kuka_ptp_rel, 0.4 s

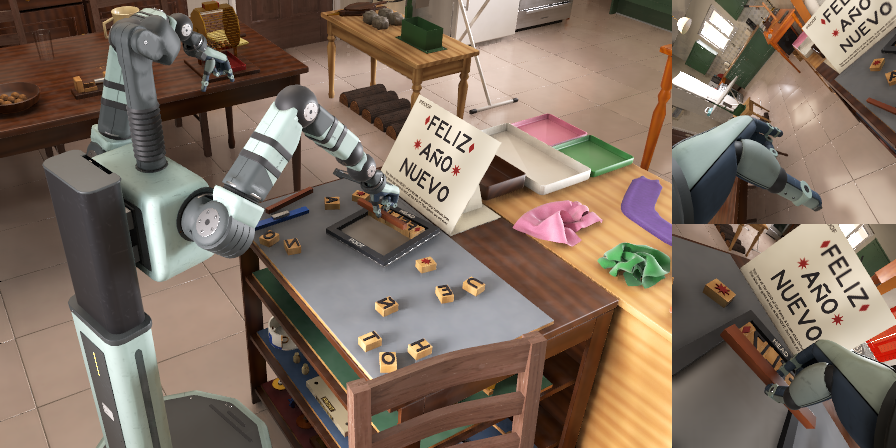R joints 137 -3 -1 100 0 0 5, 593 -196 84, 0 0 -100, 100 -5 0, 4, tips 14 26 104, 14 49 106, 6 37 53, -8 36 47. L joints 170 -12 -43 107 -44 -31 0, 467 312 331, 0 0 -100, -100 0 0, 60, tips 13 11 103, 13 -88 104, 5 -37 62, -8 -34 55. Torso joints 653. Base. Camera -630 -1229 1108, 59 58 -55, 70 -71 0

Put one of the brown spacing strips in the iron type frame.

R: PTP_REL {A1 -2.72, A2 0.14, A3 0.00, A4 -1.22, A5 -0.62, A6 1.44, A7 -1.06}
R: GRIP(0.0)
L: GRIP(60.4)
